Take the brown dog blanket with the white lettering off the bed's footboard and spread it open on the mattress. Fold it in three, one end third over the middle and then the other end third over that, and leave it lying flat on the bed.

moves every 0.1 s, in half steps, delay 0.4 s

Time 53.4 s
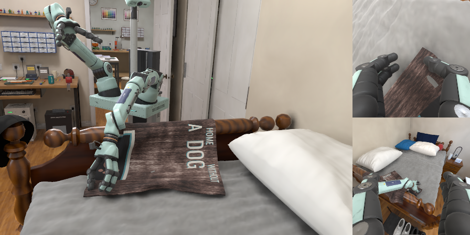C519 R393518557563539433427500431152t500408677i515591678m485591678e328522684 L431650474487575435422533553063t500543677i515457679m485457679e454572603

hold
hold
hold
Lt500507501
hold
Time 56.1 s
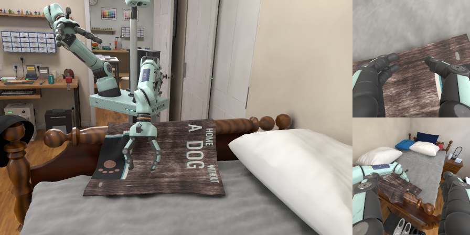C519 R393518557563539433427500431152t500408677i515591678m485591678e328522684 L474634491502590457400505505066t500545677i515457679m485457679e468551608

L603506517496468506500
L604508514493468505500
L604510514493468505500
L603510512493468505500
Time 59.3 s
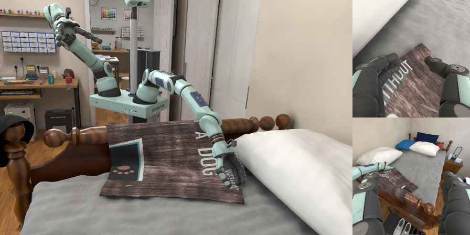C519 R393518557563539433427500431152t500408677i515591678m485591678e328523684 L569649492534569437429475434065t500545677i515457679m485458677e506575611

hold
hold
hold
Lm500494501
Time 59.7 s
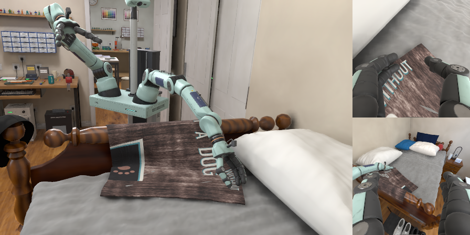C519 R393518557563539433427500431152t500408677i515591678m485591678e328523684 L569649492535569436429475434065t500545677i515457679m485457678e506574611

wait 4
L504494500
L502480499m500493501
L496458500502502499500
L482438503504506499500m500501499
L449444507511514500500m500505499
L418464510519522499500
R500500500 L404480513525528497500
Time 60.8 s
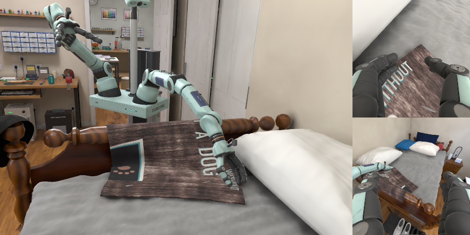C519 R393518556563539433427500431152t500408677i515591678m485591678e328523684 L570648492535569436429475434068t500545677i515457679m485453679e506573611

L400484513525528499500m500502500
L398484513525528499500
L398486513525528499500
L400488513525528499500
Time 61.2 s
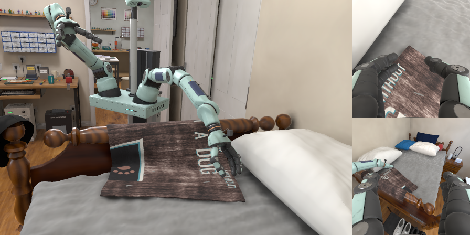C519 R393518557563539433427500431152t500408677i515591678m485591678e328523684 L560637493529573438423480440067t500545677i515457679m485455678e502560612

L400486513525528499500
L400486513525530499500
L400486513525530499500
L397490511523530498500
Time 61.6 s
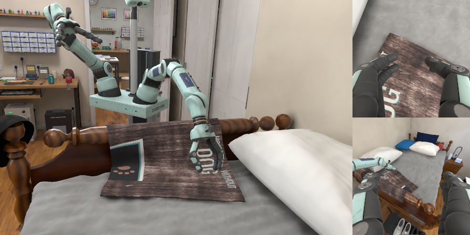C519 R393518557563539433427500431152t500408677i515591678m485591678e328523684 L538634496519583447411491455066t500545677i515457679m485457678e495551612

L397492509520530497500
L398498507516532496500
L401504504513534495500
L404512500509534495500e469508492
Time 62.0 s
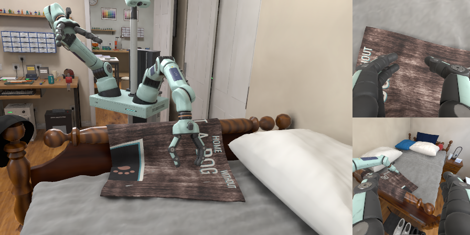C519 R393518557563539433427500431152t500408677i515591678m485591678e328523684 L517631499510591459404499474066t500545677i515457679m485457678e487549611

L407514497504536494500
L409514496500536496500
L407516497500536494500
L408516499502536493500
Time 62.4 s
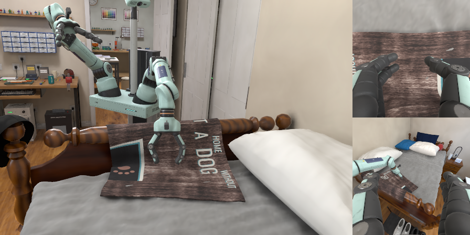C519 R393518557563539433427500431152t500408677i515591678m485591678e328522684 L495631500505595469400504497066t500545677i515457679m485457678e478550609

L409516496502536493500
L411514496500534496500
L411516497500534496500
L424518497500530496500
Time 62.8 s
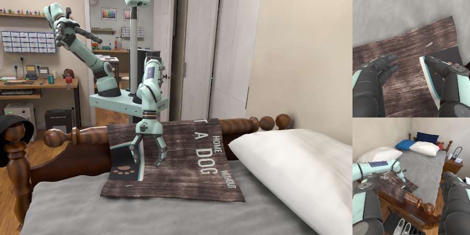C519 R393518557563539433427500431152t500408677i515591678m485591678e328522684 L475634499501595469403508524066t500545677i515457679m485457678e472551608

L437524498500524496500
L461530498501516497500
L478536500502510499500
L491542499500504500500
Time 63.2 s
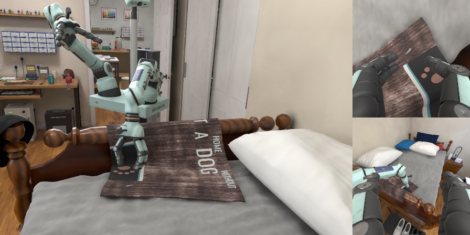C519 R393518557563539433427500431152t500408677i515591678m485591678e328522684 L456638499497596470413512548066t500545677i515457679m485457678e464554606

L497544499
L500536500
L500526500
L498514494498500501500
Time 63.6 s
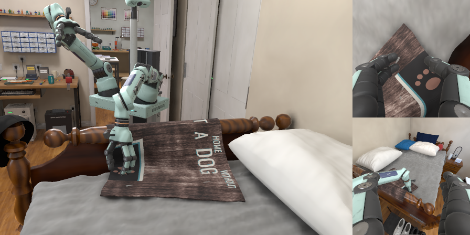C519 R393518557563539433427500431152t500408677i515591678m485591678e328522684 L446644498496596472421514559066t500545677i515457679m485457678e459561605

L495504487494500500500
L490502474487500501500
L485500461482500503500
L482500453478500504500
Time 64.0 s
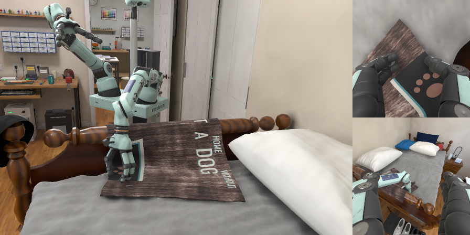C519 R393518557563539433427500431152t500408677i515591678m485591678e328522684 L446652498496596472421514560066t500545677i515457679m485457678e459565604

L483502449474502504500
L484502448471500503500
L489502449471500503500
L491504448472500504500t500500501
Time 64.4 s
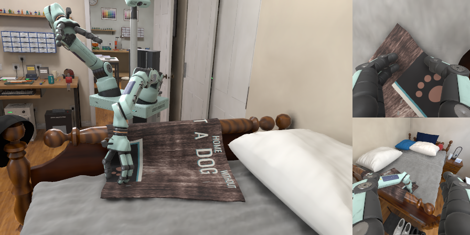C519 R393518557563539433427500431152t500408677i515591678m485591678e328522684 L444652493494593465421517559065t500545676i515457679m485457678e458566604

L497504448472498504500
L500504451474498504500
L501506457475498503500
L501506470481498501500
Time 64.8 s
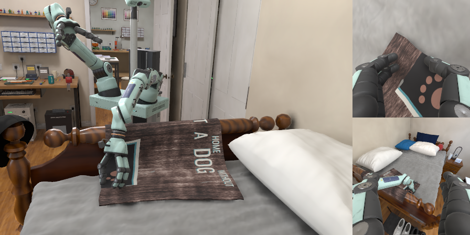C519 R393518557563539433427500431152t500408677i515591678m485591678e328522684 L441651483492585448421526555065t500544676i515457679m485457678e458568603

L499506481487498501500
L499506487t500501500
L500506494
hold
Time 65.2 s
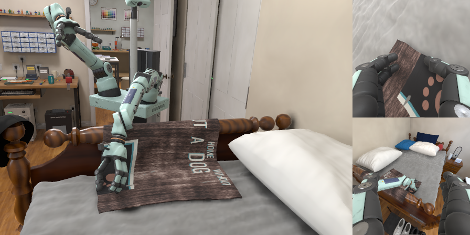C519 R393518557563539433427500431152t500408677i515591678m485591678e328522684 L440650473489575434420532550065t500544677i515457679m485457678e459572603

hold
hold
L500496500
L504482505t500502501
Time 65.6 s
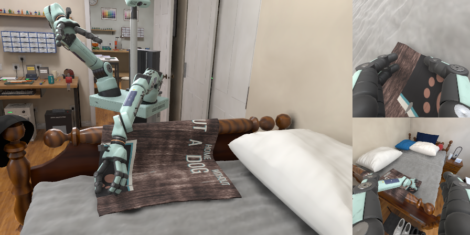C519 R393518557563539433427500431152t500408677i515591678m485591678e328522684 L440650470489571431419534548064t500544677i515457679m485457678e459574602

L509456512
L516436520502496499500t500501500
L534442532510486503500t500499500
L551464538515476507500
L561480541520470507500
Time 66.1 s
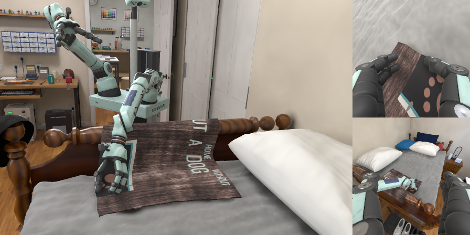C519 R393518556563539433427500431152t500408677i515591678m485591678e328522684 L441649471489571431419534548065t500545677i515457679m485457678e459571603

L561488541520470507500
L559492542520470507500
L561494541523470509500
L562492539523468509500
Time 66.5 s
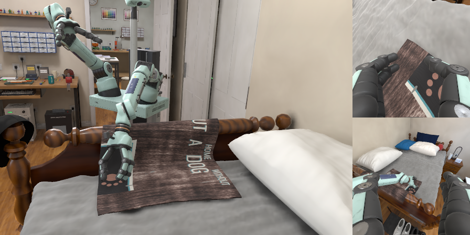C519 R393518557563539433427500431152t500408677i515591678m485591678e328522684 L447638477494574434414530542066t500545677i515457679m485457678e461556606

L562492539520468507500
L561492541520470507500
L561492541520470507500
L562492540522470507500
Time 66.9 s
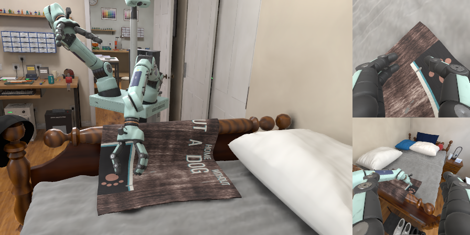C519 R393518557563539433427500431152t500408677i515591678m485591678e328522684 L461636486502583445405519525065t500545677i515457679m485457678e462549608

L562494539523470509500
L562494539521470509500
L560494539520470507500
L554494535517474506500
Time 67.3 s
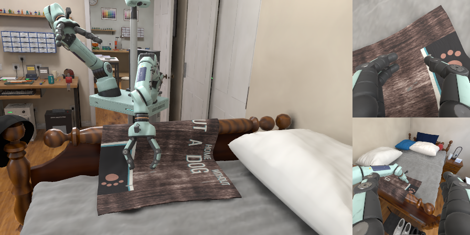C519 R393518557563539433427500431152t500408677i515591678m485591678e328522684 L474635495508591458401511505065t500545677i515457679m485457678e465547609

L546496530515478507500
L534498521512484504500
L520498514507490502500
L507498506504496500500
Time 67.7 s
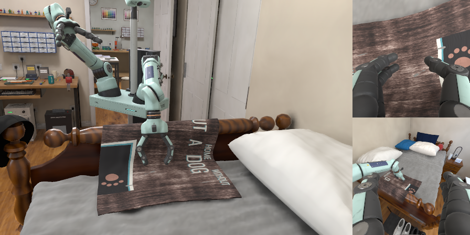C519 R393518557563539433427500431152t500408677i515591678m485591678e328522684 L487634504510596474401506484065t500545677i515457679m485457678e470549608

hold
hold
hold
L500510500
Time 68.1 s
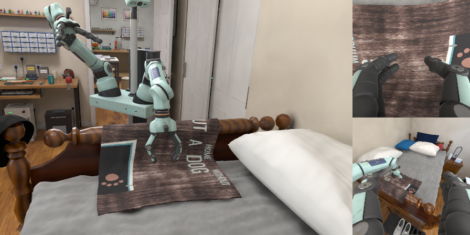C519 R394518557563539433427500431152t500408677i515591678m485591678e328522684 L495633509509598484404504472065t500545677i515457679m485457678e474553607

L500524500
L500546500501500502500
L500560500
L500562500503500501500
